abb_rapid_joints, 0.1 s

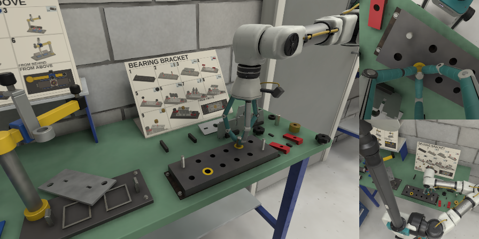R joints 97 40 -92 137 89 -87 7, 428 -54 872, 1 3 -100, 0 100 3, 11, tips 0 -11 199, 11 6 198, -10 6 199. Torso joints 279. Base. Camera 39 343 1225, 80 -39 -46, -47 -88 -6
MoveAbsJ [97.1,39.7,-92.3,136.7,88.8,-86.9,6.9], vmax, fine, tool0;
g_MoveTo 10.6;
Set_thumb [0.0,-11.0,198.7];
Set_index [10.6,5.8,198.5];
Set_middle [-10.5,5.7,198.8];
Set_torso [278.9];
Set_base [0.0,0.0,0.0];

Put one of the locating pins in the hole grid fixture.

MoveAbsJ [96.3,39.6,-92.9,136.6,87.6,-86.5,7.0], vmax, fine, tool0;
g_MoveTo 0.0;
Set_thumb [0.0,-0.8,195.2];
Set_index [-4.2,-2.5,192.5];
Set_middle [2.7,-1.3,193.7];
